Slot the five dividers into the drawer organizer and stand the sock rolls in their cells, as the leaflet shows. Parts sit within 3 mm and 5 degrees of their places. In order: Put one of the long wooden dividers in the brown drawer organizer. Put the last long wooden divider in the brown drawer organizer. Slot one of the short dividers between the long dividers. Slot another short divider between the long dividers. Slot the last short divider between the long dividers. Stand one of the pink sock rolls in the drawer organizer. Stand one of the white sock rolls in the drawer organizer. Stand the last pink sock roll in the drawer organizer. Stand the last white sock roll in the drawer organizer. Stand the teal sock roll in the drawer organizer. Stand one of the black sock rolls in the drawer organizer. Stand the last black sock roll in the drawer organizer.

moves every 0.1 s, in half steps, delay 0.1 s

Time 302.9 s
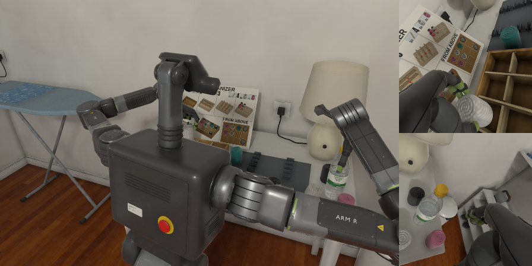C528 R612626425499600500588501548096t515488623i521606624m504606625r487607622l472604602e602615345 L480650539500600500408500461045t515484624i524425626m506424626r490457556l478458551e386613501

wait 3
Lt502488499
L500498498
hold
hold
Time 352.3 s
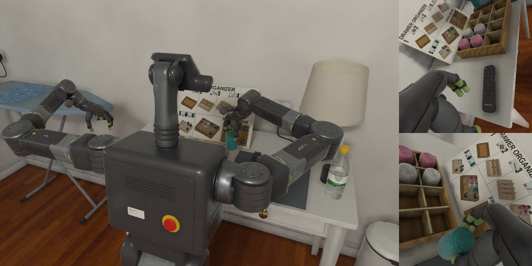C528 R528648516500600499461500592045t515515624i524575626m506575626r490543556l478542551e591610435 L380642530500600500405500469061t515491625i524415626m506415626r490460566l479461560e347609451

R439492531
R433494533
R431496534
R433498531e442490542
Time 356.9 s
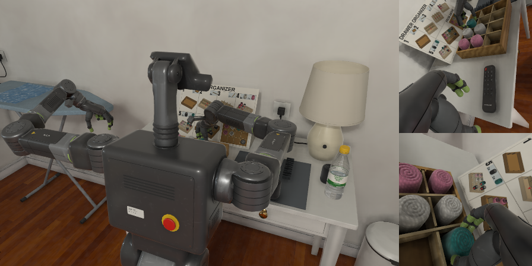C528 R497665532500600500461500592047t516513624i524576625m506575626r490543556l478542551e565617456 L380642530500600500405500469061t515491625i524415626m506415626r490460566l479461560e346609451

Rt500499500i500503500m500503500
Rt500498500i500503500m500503500
Rt500495500i500507500m500508500r500498504l500499503
Rt499496500m500506500
Rt499498500r500498507l501498506
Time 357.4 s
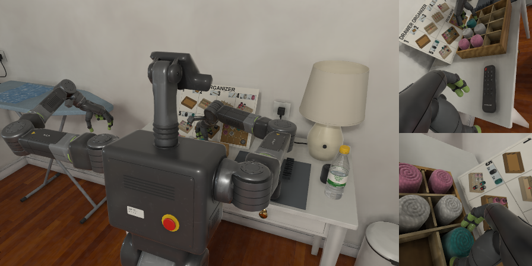C528 R497665532500600500461500592058t516509625i524582626m506582626r490542558l478541552e565617456 L380642530500600500405500469061t515491625i524415626m506415626r490460566l479461560e346609451

Rt499501500i500501500r500500504
Rr500500504l500500503
Rl500500502
Rr500500502
hold
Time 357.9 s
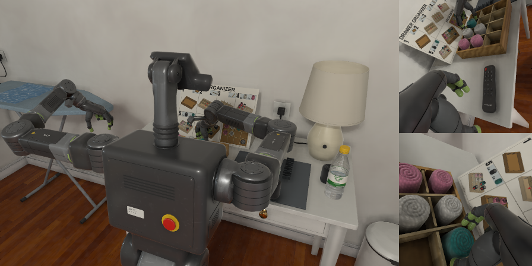C528 R497665532500600500461500592059t515510624i524584625m506584626r490541564l478540558e565617456 L380642530500600500405500469061t515491625i524415626m506415626r490460566l479461560e346609451

Rr500499501l501500501
R502490498
R502474498r500499501l500500501
R500460498
R500456498
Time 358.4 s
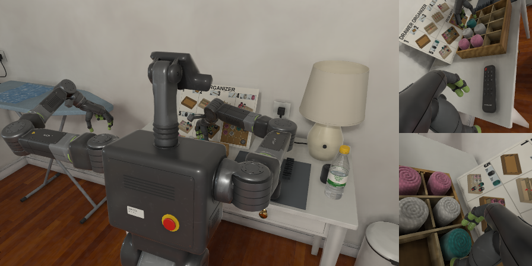C528 R497662532500600500461500592059t515510624i524584625m506584626r490540566l479539560e565616456 L380642530500600500405500469061t515491625i524415626m506415626r490460566l479461560e346609451

R500466498
R502482498
R502494498
hold
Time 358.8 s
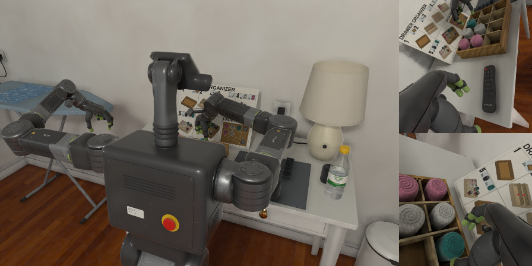C528 R497657532500600500461500592059t515510624i524584625m506584626r490540566l479539560e565613456 L380642530500600500405500469061t515491625i524415626m506415626r490460566l479461560e346609451

hold
R513490491t500494500i500505500m500506500
R526482481t500492500i500507500m500508500e525486489
R541474473i500506500
R553474466
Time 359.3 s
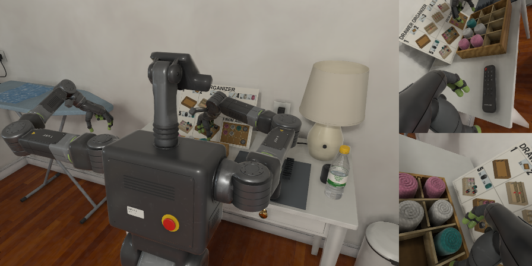C528 R500654530500600500461500592071t515504625i524590626m506590626r490540566l479539560e568612455 L380642530500600500405501469061t515491625i524415626m506415626r490460566l479461560e347609451

R558478463500496500500
R560488461500494500500
R560492461498492500500
R560494461498492500500e548498457
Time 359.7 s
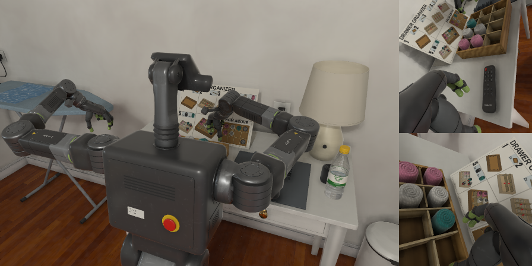C528 R513651523500600500459500591075t515502625i524591626m506592626r490540566l479539560e579611447 L380642530500600500405501469061t515491625i524415626m506415626r490460566l479461560e347609451

R560494461500492500500
R562492463500492500500
R564494463500492500500
R564494463500492500500
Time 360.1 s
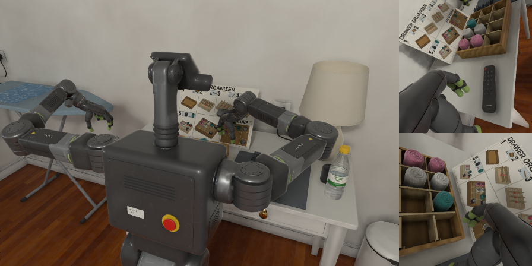C528 R526650515500600500453500589075t515502625i524591626m506592626r490540566l479539560e589611437 L380642530500600500405501469061t515491625i524415626m506415626r490460566l479461560e347609451

R566496461498492500500
R564496463498492500500
R564496463500492500500e533500448
R564498463500492500500
